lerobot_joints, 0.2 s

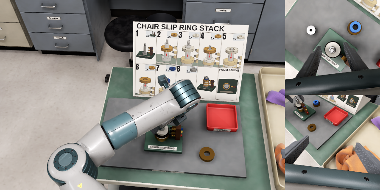R joints 59 23 -43 113 -115 82 25, 637 28 191, 34 66 -67, 75 -62 -23, 128. L joints 82 57 -76 102 -114 101 98, 645 446 109, 19 29 -94, 84 -54 0, 61. Torso joints 689. Camera 72 284 1013, 58 23 -78, 31 -95 -5
{"right_j1.pos": 59.2, "right_j2.pos": 22.9, "right_j3.pos": -42.9, "right_j4.pos": 113.0, "right_j5.pos": -115.1, "right_j6.pos": 81.8, "right_j7.pos": 24.8, "right_grip.pos": 100, "left_j1.pos": 81.6, "left_j2.pos": 56.7, "left_j3.pos": -76.3, "left_j4.pos": 101.9, "left_j5.pos": -113.7, "left_j6.pos": 100.8, "left_j7.pos": 98.3, "left_grip.pos": 47, "t1.pos": 689.1}

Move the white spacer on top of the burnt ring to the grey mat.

{"right_j1.pos": 59.2, "right_j2.pos": 22.9, "right_j3.pos": -42.9, "right_j4.pos": 113.0, "right_j5.pos": -115.1, "right_j6.pos": 81.8, "right_j7.pos": 24.8, "right_grip.pos": 100, "left_j1.pos": 80.1, "left_j2.pos": 56.9, "left_j3.pos": -76.7, "left_j4.pos": 102.1, "left_j5.pos": -114.8, "left_j6.pos": 99.3, "left_j7.pos": 98.7, "left_grip.pos": 47, "t1.pos": 689.1}
